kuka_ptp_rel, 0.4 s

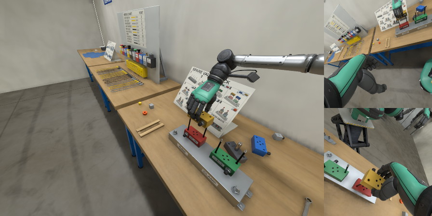R joints -52 135 53 80 150 -85 -100, 491 -217 206, 1 -1 -100, -51 86 -1, 40, tips 15 19 124, 21 75 125, 4 75 125, -12 75 122, -27 73 109. L joints 146 109 -83 133 118 -101 5, 266 332 360, -1 0 -100, -86 51 1, 61, tips 15 -8 124, 21 -85 126, 4 -85 125, -13 -85 122, -27 -87 109. Torso joints 235. Base. Camera 151 -11 502, 80 -10 -59, -11 -99 2

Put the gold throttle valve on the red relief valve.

R: PTP_REL {A1 -0.67, A2 -0.22, A3 -0.10, A4 0.23, A5 -0.14, A6 0.70, A7 -0.47}
R: GRIP(25.4)
R: SET_thumb({thumb_x 1.4, thumb_y 1.4, thumb_z 0.0})
L: GRIP(61.5)
